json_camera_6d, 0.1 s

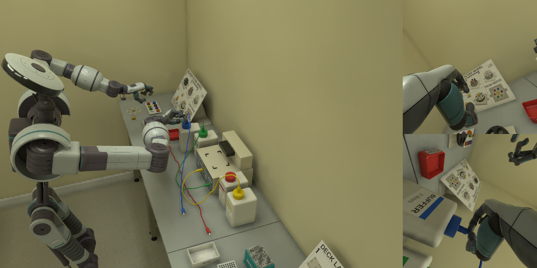R -89 -101 2208, 98 1 19, -15 -61 78, 0, tips 22 47 133, 29 66 136, 9 55 82. L -359 -243 2397, 46 51 73, -69 72 -7, 16, tips 24 -33 133, 26 -84 135, 9 -54 93. Base. Camera 1394, 0 -83 -56
{"right": {"position": [-0.089, -0.101, 2.208], "rotation": [-0.125, 0.796, 0.593, -0.149, -0.606, 0.782], "gripper": 0.000, "thumb": [0.022, 0.047, 0.133], "index": [0.029, 0.066, 0.136], "middle": [0.009, 0.055, 0.082]}, "left": {"position": [-0.359, -0.243, 2.397], "rotation": [0.558, 0.476, -0.680, -0.693, 0.717, -0.066], "gripper": 0.016, "thumb": [0.024, -0.033, 0.133], "index": [0.026, -0.084, 0.135], "middle": [0.009, -0.054, 0.093]}, "base": [0.000, 0.000, 0.000]}

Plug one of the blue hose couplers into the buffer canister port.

{"right": {"position": [-0.089, -0.101, 2.208], "rotation": [-0.126, 0.797, 0.590, -0.149, -0.604, 0.783], "gripper": 0.000, "thumb": [0.027, 0.063, 0.124], "index": [0.031, 0.050, 0.126], "middle": [0.009, 0.055, 0.082]}, "left": {"position": [-0.358, -0.242, 2.398], "rotation": [0.558, 0.477, -0.680, -0.694, 0.717, -0.067], "gripper": 0.017, "thumb": [0.024, -0.033, 0.134], "index": [0.026, -0.084, 0.135], "middle": [0.009, -0.054, 0.093]}, "base": [0.000, 0.000, 0.000]}
